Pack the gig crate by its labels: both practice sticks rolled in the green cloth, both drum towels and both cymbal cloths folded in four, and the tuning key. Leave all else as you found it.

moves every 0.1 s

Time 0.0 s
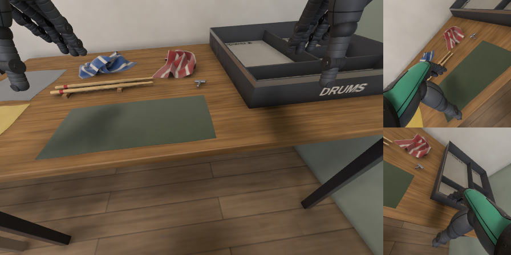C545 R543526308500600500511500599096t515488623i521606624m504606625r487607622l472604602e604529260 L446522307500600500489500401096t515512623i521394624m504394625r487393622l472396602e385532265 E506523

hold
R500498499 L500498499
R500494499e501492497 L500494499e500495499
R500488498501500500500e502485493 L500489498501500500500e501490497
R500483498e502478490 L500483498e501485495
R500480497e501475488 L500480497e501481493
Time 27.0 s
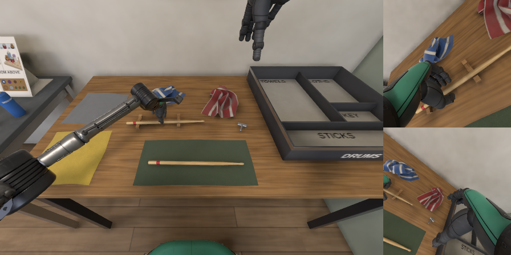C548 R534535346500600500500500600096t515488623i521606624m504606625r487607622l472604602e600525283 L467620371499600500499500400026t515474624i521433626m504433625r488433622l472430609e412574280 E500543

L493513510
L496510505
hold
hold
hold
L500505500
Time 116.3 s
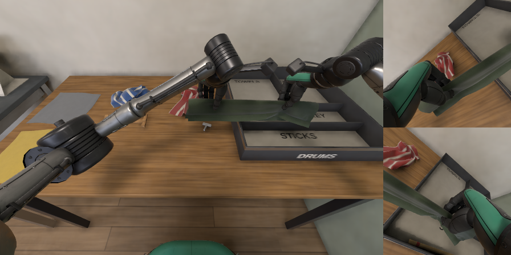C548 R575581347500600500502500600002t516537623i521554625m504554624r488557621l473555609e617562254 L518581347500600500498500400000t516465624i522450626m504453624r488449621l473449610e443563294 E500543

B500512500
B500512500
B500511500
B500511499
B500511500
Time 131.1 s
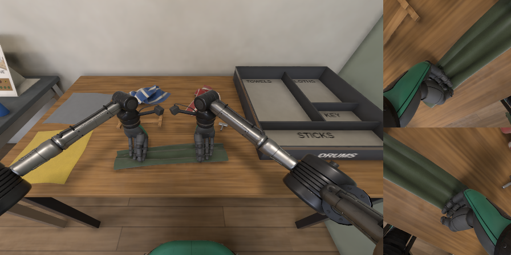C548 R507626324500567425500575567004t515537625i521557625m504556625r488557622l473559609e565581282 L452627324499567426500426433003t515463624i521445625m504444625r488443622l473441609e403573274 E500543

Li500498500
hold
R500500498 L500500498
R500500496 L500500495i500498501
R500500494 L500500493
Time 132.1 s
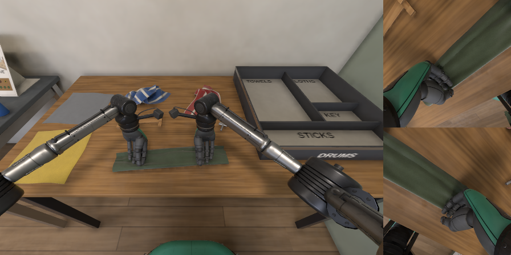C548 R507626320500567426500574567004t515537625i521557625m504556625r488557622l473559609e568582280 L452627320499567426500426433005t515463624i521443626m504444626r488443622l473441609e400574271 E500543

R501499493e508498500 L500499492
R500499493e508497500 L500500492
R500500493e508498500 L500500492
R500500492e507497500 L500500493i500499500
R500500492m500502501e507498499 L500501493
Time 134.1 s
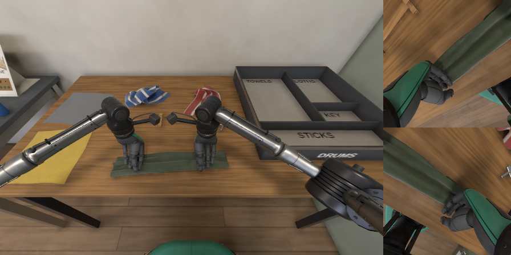C548 R507621313500575434500566575006t515537625i521557625m504560626r488557622l473559609e577581279 L452622313499575434500433425005t515463624i521443625m504442626r488443622l473441609e393572265 E500543

R500487500508500500500m500497499 L500487500508500500500
R500487500508500500500 L500487500508500500500e491491495
R501489499506500500500 L500489500506500500500
R500493500504500500500 L500493500
R500498500 L500498500501500500500
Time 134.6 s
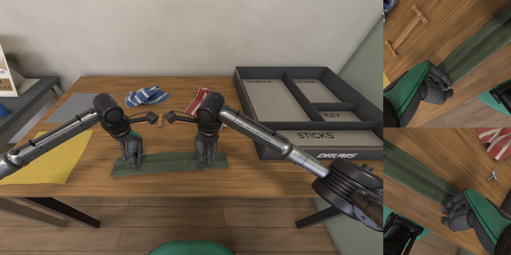C548 R507616314500582443500557582004t515537624i521557625m504557625r488557622l473559609e579580279 L452617314499582442500442418004t515463624i521444625m504443625r488443622l473441609e390569263 E500543

hold
L500500500
Rt500498500i500501500m500501500r500502500l500501500 Lt500502500i500497500m500498500r500497500l500498500
R506501504505500500500t500493500i500507500m500507500r500507500l500507500 L493501501505500500500t500508500i500492500m500492500r500492500l500493500
R513502509512500500500t500491500i500510500m500509500r500509499l500509500 L485503504512500500500t500509500i500490500m500491500r500491500l500493500
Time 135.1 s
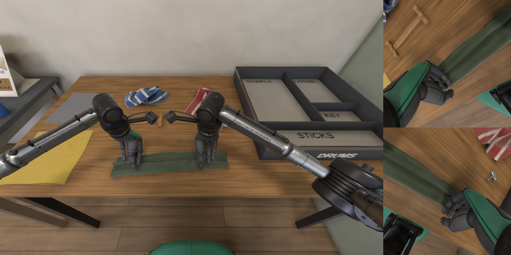C548 R507616314500582443500557582006t515536625i521557625m504558625r488558622l473560609e580579278 L452617314499582443500443418007t515464624i521442625m504442625r488442622l473439610e389569262 E500543

R518503513517500500500r500507500 L480505505517500499500r500493500l500493500
R519504513518500500500t500496500r500504500 L480505504518500499500
R519505512517500500500i500501500 L480505503518500500500
R520505512517500500500m500501500 L480504504518500500500
R520504512517500500500 L480504505518500500500
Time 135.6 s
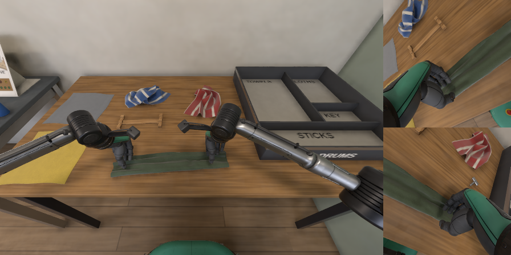C548 R517619322500596471500529596024t515528624i521566625m504566625r487567622l473568609e592578272 L441620317499596472499472404024t515472624i521434625m504434625r488433622l473431610e379561249 E500543

R520505512518500500500 L481504504517499500500
R519505512518500500500 L481505504517499500500
R518506512517500500500 L480505504517500500500
R513504508512500501500 L486504502512501500500
hold
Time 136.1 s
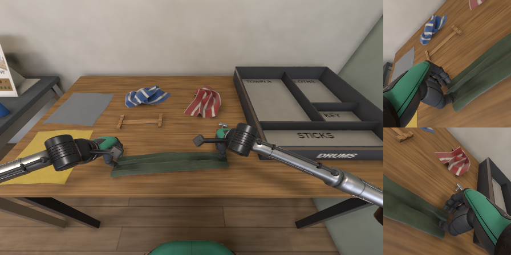C548 R526622329500600499500501600024t515528624i521566625m504567625r487567622l473568609e601577263 L432623321500600499499499400024t515472624i521434625m504434625r488433622l473431610e373550239 E500543

hold
L500500501
hold
R500501501t500499500i500501500m500501500r500501500l499501500 L500501500r500502500l500502500
R501505501 L499504501t500496499i500501500m500501500
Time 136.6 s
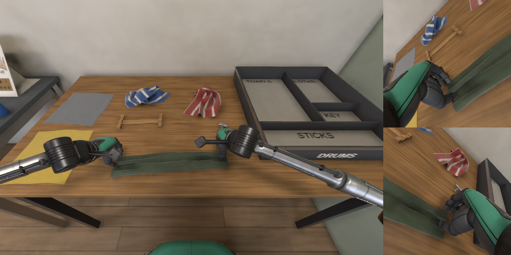C548 R526622329500600500500500600024t515527624i521567625m504567625r487567622l473569609e602577263 L431623321500600500499500400024t515472624i521434625m504434625r488433622l473432610e373550238 E500543

R502509502 L499508502t500499500i500500501
R502511503 L499510502t500499500i500499500
R501511503 L499510502t500495499i500502499m500502499
R500511502 L499510502t500501500i500501500m499500500
R501511502 L499509502t500498500i500503500m500501500
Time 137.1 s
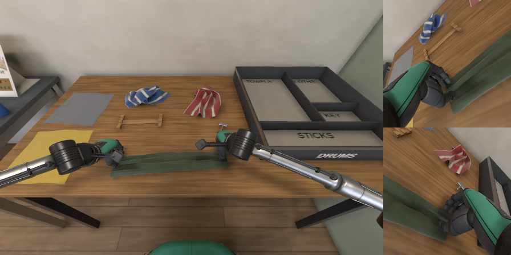C548 R527627330500600500500500600026t515527624i521567625m504568626r487568622l472569609e601578262 L431628322500600500499500400018t515468623i521435625m504436625r488435622l473433610e373553239 E500543

R501510503 L499509502t500495499i500505499m500501500
R501509503e500500502 L498508502t501491498i500506499m500503499
Lt500503501i500499501m500499501
Lm500499501
L500499500
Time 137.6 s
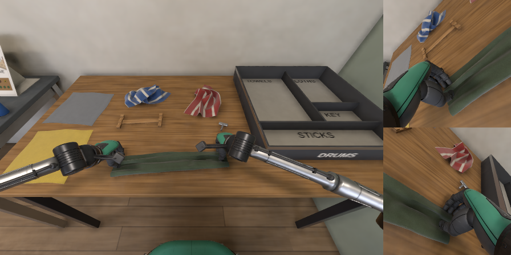C548 R527630331500600500500500600026t515527624i521567625m504568626r487568622l472569609e601578262 L430630322500600500499500400016t515468624i521437626m504436626r488435622l473433610e374554239 E500543

hold
hold
Rt500505500i500496500m500496500r500496500l500496500 Lt500496500i500505500m500505500r500504500l500505500
Rt500506500i500495500m500495500r500495500l500495500 Lt500495500i500506500m500506500r500505500l500506500
Ri500495500m500494500r500495500l500495500 Lt500495500i500507500m500506500r500505500l500506500
Rt500505500i500495500m500494500r500495500l500495500 Lt500496500i500507500m500506500r500505500l500506500
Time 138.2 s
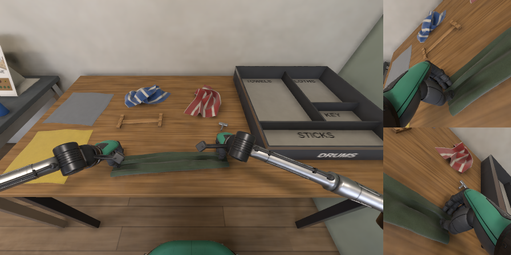C548 R527630331500600500500500600016t515532625i521563625m504563626r487563622l472565609e601578262 L430630322500600500499500400009t515466624i521442626m504442626r488440622l473439610e374555239 E500543

Rt500505500i500495500m500494500r500495500l500495500 Lt500496500i500507500m500506500r500505500l500506500
Rt500505500i500494500m500494500r500495500l500496500 Lt500496500i500507499m500506499r500505500l500506500
Rt500505500i500494500m500494500r500495500l500496500 Lt500495500i500507498m500506499r500505500l500506500
Rt500505500i500494500m500494500r500495500l500496500 Lt500495500m500506500r500505500l500506500
Rt500505500i500494500m500494500r500494500l500496500 Lt500493499r500506500
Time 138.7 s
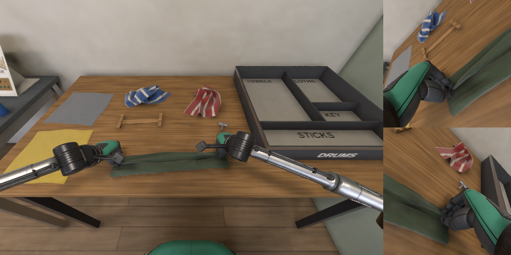C548 R527630331500600500500500600000t515539625i521554626m504553626r487555622l472558609e601578262 L430630322500600500499500400000t515462625i521449626m504451625r488448622l473448610e374555239 E500543

Rt500506500i500494499m500494500r500494500l500495500 Lt500493499i500503499m500501500r500506500l500503499
Rt500507499i500493498m500495499r500494500l500495500 Lt501489497i499506498m500502499
Rt500507499i499496499m500497499l500495500 Lt501483494i498510496m501504497
Rt501512495i499492497m500495497l501496500 Lt502479492i498513495m501506497
R500497500t501518493i498489496m501493497 L500498500
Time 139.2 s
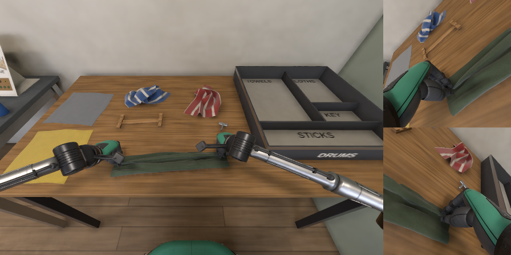C548 R527630331500600500500500600000t515539626i521552626m504550627r487548622l472550609e601578262 L430630322500600500499500400000t515460625i521448626m504451626r488453622l473451609e374555239 E500543

R500495500t502523491i498487495m501493496 L501496500
R500493499t502523491 L501494500
R501493499 L501494500
R500492499 L500493500
R500492499 L500492500
